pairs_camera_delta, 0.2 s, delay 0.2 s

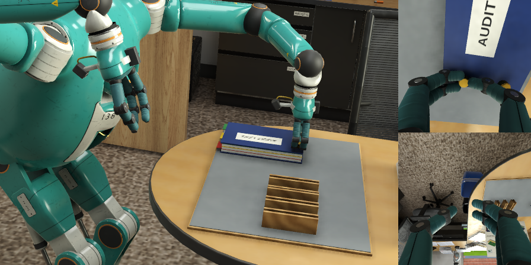R -118 -24 1241, 30 90 32, 18 -38 91, 27, tips 0 -23 146, 12 21 147, -12 21 147. L 266 36 1794, -7 91 41, 10 -40 91, 8, tips 0 14 129, 12 -8 130, -12 -13 131. Base. Camera 1521, 6 -91 -40

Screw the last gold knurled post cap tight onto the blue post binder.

R: position x=+0 y=+0 z=+0 thumb thumb_x=+0 thumb_y=+0 thumb_z=+0 index index_x=+0 index_y=+0 index_z=+0 middle middle_x=+0 middle_y=+0 middle_z=+0 | L: position x=+12 y=+0 z=+2 rotation rx=+0.1 ry=-1.5 rz=-0.6 grip=-8 thumb thumb_x=+0 thumb_y=-16 thumb_z=-10 index index_x=+0 index_y=+12 index_z=-8 middle middle_x=+0 middle_y=+17 middle_z=-10 | base forward=+0 left=+0 turn_left=+0.0
